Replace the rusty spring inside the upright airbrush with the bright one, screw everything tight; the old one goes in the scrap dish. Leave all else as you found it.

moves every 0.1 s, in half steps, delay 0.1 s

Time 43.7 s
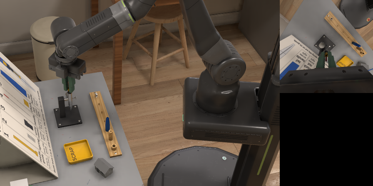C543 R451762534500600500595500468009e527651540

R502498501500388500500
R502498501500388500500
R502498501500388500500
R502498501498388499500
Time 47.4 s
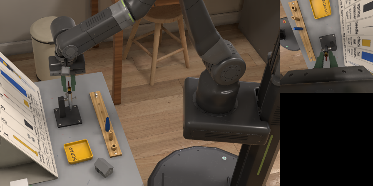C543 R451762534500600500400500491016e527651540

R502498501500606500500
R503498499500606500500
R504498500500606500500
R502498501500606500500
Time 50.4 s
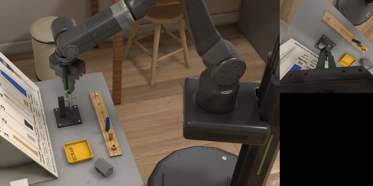C543 R451762534500600500588500453009e527651540

R502498501500390500500
R502498501500388500500
R502498501500388500500
R502498501500388500500
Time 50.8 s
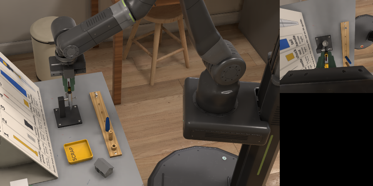C543 R451762534500600500595500532009e527651540

R502498501500388500500
R502498501500388500500
R502498501500388500500
R502498501500388500500
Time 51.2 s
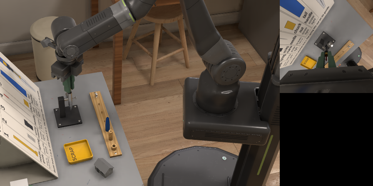C543 R451762534500600500540500592009e527651540

R502498501500388500500
R502498501500388500500
R502498501500388500500
R502498501502388501500
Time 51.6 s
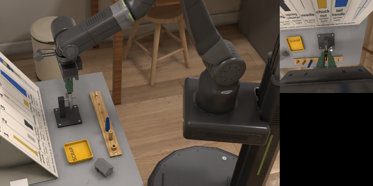C543 R451762534500600500459501591009e527651540

R502498501502388501500
R502498501500388500500
R502498501500388500500
R502498501499388502500
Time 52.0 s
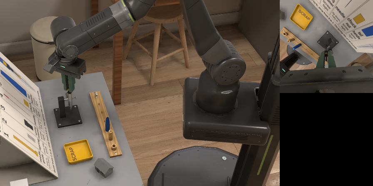C543 R451762534501600500405501531009e527651540

R502498501499388502500
R502498501500388500500
R502498501500388500500
R502498501500388500500
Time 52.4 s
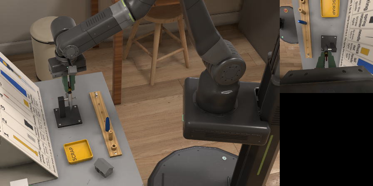C543 R451762534500600500413501450009e527651540

R502498501499388502500
R502498501499396502515
R502498501500434500507
hold
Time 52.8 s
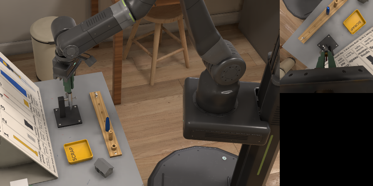C543 R451762534500600500473500404009e527651540

hold
hold
hold
R502500501500508500500
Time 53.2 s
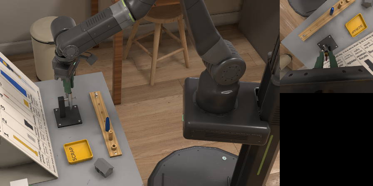C543 R451762534500600500477500403016e527651540

R502500501500544500500
R502498501500582500500
R502498501499602502500
R502498501499606502500
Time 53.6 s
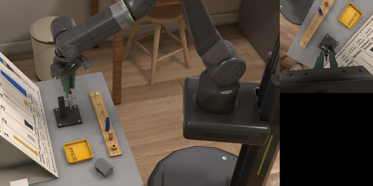C543 R451762534500600500440500420016e527651540

R504498502500608500500
R502498501500608500500
R503498499500606500500
R503498499500606500500
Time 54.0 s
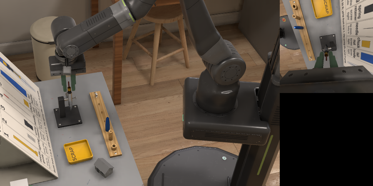C543 R451762534500600500401500488016e527651540

R502498501500606500500
R502500501500606500500
R502500501500606500500
R504498502500608500500
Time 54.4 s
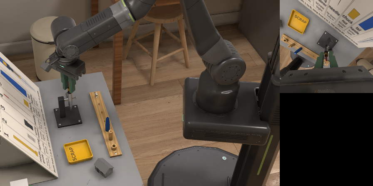C543 R451762534500600500421500562016e527651540

R504498502500608500500
R502498501500606500500
R502498501500606500500
R502498501499606502500
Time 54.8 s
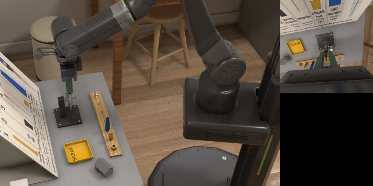C543 R451762534500600500489500599016e527651540

R502498501499606502500
R502498501500606500500
R502500501500608500500
R503500499500608500500
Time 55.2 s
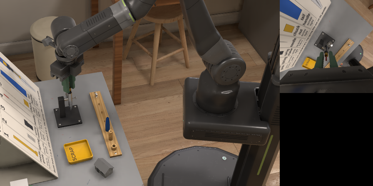C543 R451762534500600500563500578016e527651540

R503498499500606500500
R502498501500606500500
R502498501499606502500
R502498501499600502500
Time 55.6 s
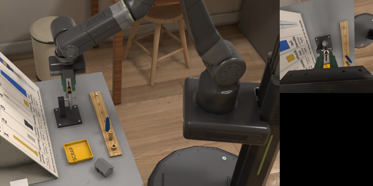C543 R451762534500600500600500509016e527651540

R504498502500562500500
R502498501500522500500
hold
R502498501500500500484
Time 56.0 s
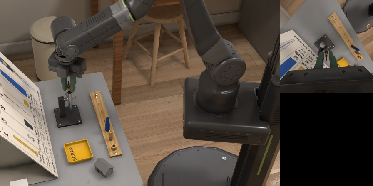C543 R451762534500600500596500472016e527651540

hold
hold
hold
hold
hold
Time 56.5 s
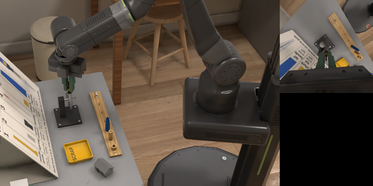C543 R451762534501600500596499472009e527651540

hold
hold
R502498501499454502500
R502498501499408502500
R502498501500390500500
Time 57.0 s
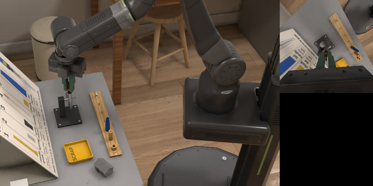C543 R451762534500600500599500484009e527651540

R502498501500388500500
R502498501500388500500
R502498501500388500500
R502498501500388500500
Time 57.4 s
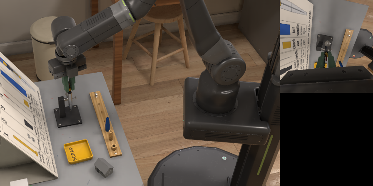C543 R451762534500600500578500562009e527651540

R502498501500388500500
R502498501500388500500
R502498501500388500500
R502498501499388502500
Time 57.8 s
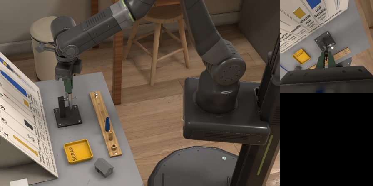C543 R451762534500600500507500600009e527651540

R502498501499388502500
R502498501500388500500
R502498501500388500500
R502498501500388500500
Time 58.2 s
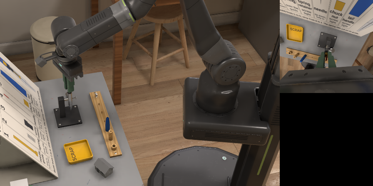C543 R451762534500600500431500572009e527651540

R502498501500388500500
R502498501500388500500
R502498501500388500500
R502498501500388500500
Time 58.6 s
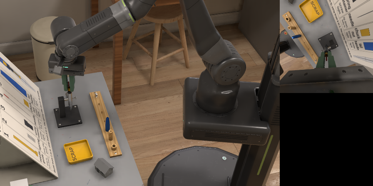C543 R451762534500600500400500497009e527651540

R502498501500388500500
R502498501500388500500
R502498501500388500500
R502498501498388499500
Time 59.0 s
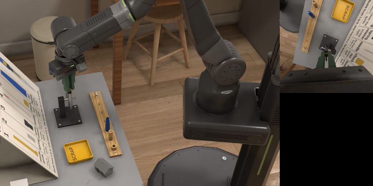C543 R451762534500600501435500424009e527651540

R502498501498396499500
R502496501499436502500
R502494501499476502500
hold
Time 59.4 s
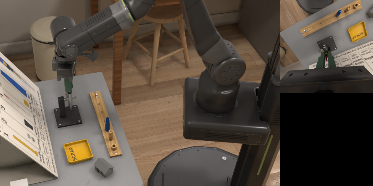C543 R451762534500600500498500400009e527651540

hold
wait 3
R504498500
hold
hold
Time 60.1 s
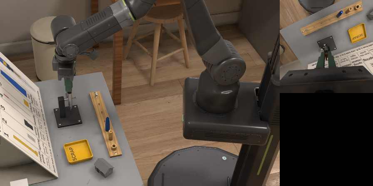C543 R451761534500600500500500400009e528651540

hold
hold
hold
R502486501
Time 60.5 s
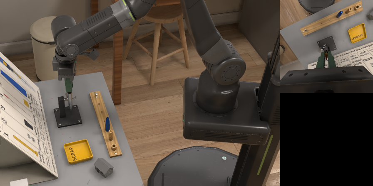C543 R451761534500600500500500400009e528651540

R502476501
R502470501
R504470502
R502470501
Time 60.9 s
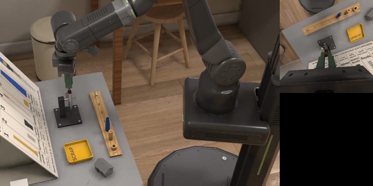C543 R451757534500600500500500400009e529650541

R502472501
R502478501
R502482501
hold
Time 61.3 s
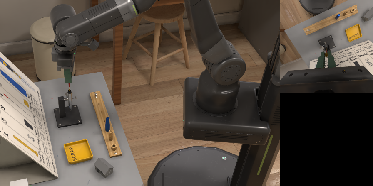C543 R451752534500600500500500400009e532648541

hold
R502498501
hold
R504498500500502500500
R520496497500514500500
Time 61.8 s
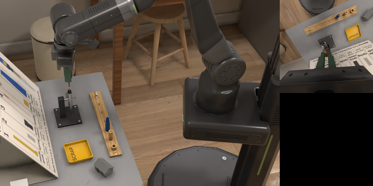C543 R451751534500600500500500400009e532648542

R536494493500532500500
R554506489500556500500
R565522486500576500500
R567536487500586500500
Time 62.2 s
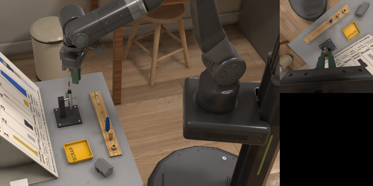C543 R459752532500600500469500405009e537646542

R561544486500592500500
R552552488500594500500
R547554489500594500500
R543558492500596500500
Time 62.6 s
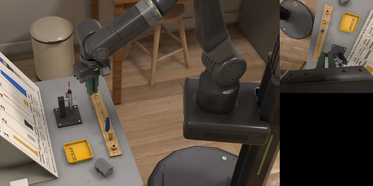C543 R471762529500600500416500445009e542644541

R538562494500596500500
R531568494498592499500
R525572496498588499500
R517566498500574500500
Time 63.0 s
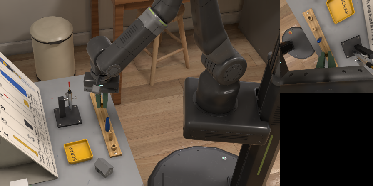C543 R479776527500600500401500512009e539646537

R510556499500556500500
R504540500500532500500
R502526501500514500500
R502512501
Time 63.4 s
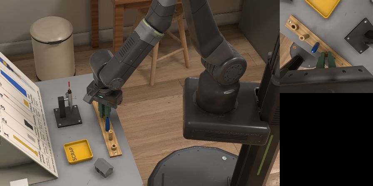C543 R480787527500600500411500545009e531651533

hold
hold
hold
R500504500
R500510500
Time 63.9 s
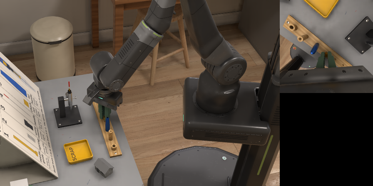C543 R480788527500600500411500546009e529651532

R500512500
R502510501
R502506501
R502502501
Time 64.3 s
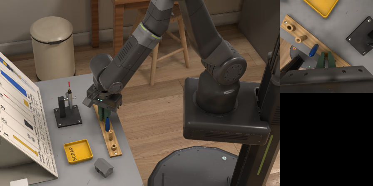C543 R480791527500600500411500546009e528653531

hold
R502500501
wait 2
R502498501500500500514
R502498501500500500511
hold
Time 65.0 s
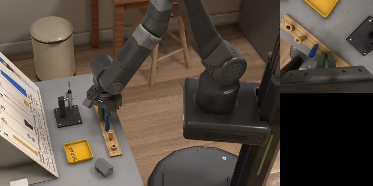C543 R480791527500600500411500546009e527653531

hold
hold
hold
hold
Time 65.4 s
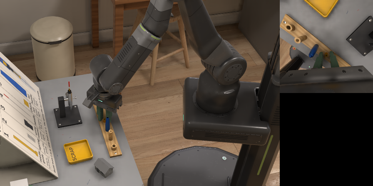C543 R480791527500600500411500546020e527653531

hold
R502482501499508502500
R501462503499518502500
R498438504500530500500
R492422502500540500500
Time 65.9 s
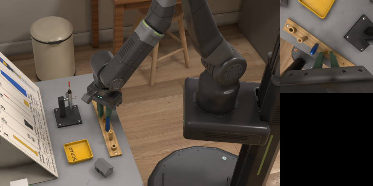C543 R480786527500600500416500554020e530651533

R481408505500552500500
R470404509500562500500
R455408512500566500500
R444416515500568500500
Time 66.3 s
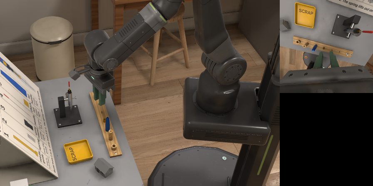C543 R475766528500600500444500583020e541645539

R433430518501566498500
R428442519500562500500
R430460516500552500500
R439474514500540500500
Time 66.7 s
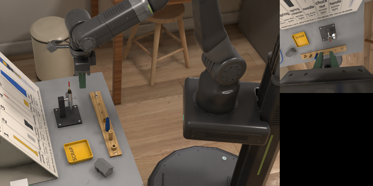C543 R460752532500600500489500599020e540645542

R455492512500528500500
R470506509500522500500
R485520506500518500500
R496530503499516502500
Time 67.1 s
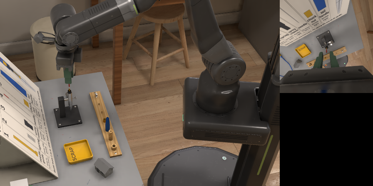C543 R451752534501600500510500600020e532648541

R502528501501514503500
R504522500502510501500
R503512499500506500500
R502504501
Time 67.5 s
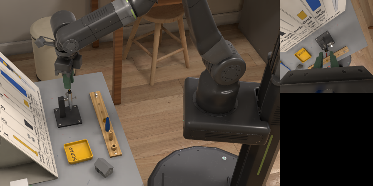C543 R451757534500600500519500598020e530650541

hold
hold
R502498501500500500480
hold
hold
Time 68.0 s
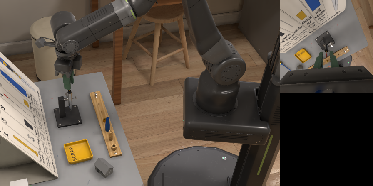C543 R451758534500600500519500598020e529650541

hold
hold
hold
R502480501
